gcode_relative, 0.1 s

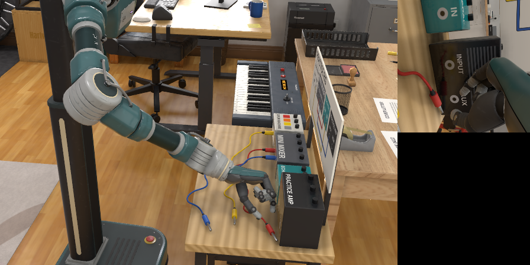R 565 -355 60, 50 -50 -71, 82 54 20, 13, tips 15 27 124, 15 67 125, 7 44 74, -10 40 66, -21 39 59. Base. Camera 553 -1352 832, -14 86 -49, 98 17 2

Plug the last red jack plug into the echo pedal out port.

G91 G1 X0.7 Y-0.3 Z-1.2 A-2.2 B0.6 C2.3 S12.9
